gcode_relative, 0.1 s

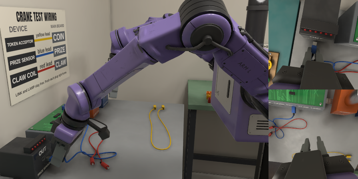R 522 -79 147, 16 4 -99, 18 -98 -1, 26. L 632 236 49, 41 -5 -91, -13 -99 0, 15. Base. Camera 378 843 433, 6 -96 -28, -100 -7 0

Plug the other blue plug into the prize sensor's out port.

T2 G91 G1 X2.6 Y-0.3 Z0.3 A0.0 B0.0 C0.0 S0.0
